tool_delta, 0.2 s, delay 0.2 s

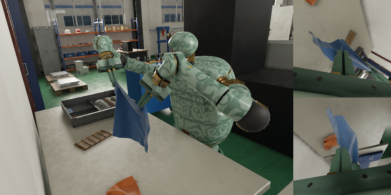R -165 225 884, 24 87 -42, 87 0 50, 2. L -37 269 717, -59 76 28, -70 -65 28, 3. Base. Camera 570, -2 32 95, 100 7 0

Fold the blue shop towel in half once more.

R494504484499521498498 L495494522497483481501 B500500500
